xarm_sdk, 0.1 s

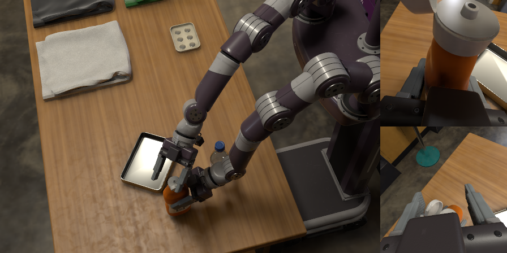R 650 228 244, 54 54 -65, 70 -71 -1, 70. L 637 208 91, 87 -2 -50, -2 -100 0, 55. Camera 689 950 1668, -9 -53 -85, -97 25 -5
right.set_servo_cartesian([649.7, 227.7, 243.6, -179.4, -49.3, 44.3])
right.set_gripper_position(637)
left.set_servo_cartesian([636.6, 208.3, 91.4, 179.6, -60.0, -0.7])
left.set_gripper_position(501)

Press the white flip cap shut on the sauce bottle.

right.set_servo_cartesian([649.8, 222.0, 244.4, -179.4, -49.2, 44.3])
right.set_gripper_position(636)
left.set_servo_cartesian([636.8, 208.5, 91.1, 179.5, -60.0, -0.6])
left.set_gripper_position(476)
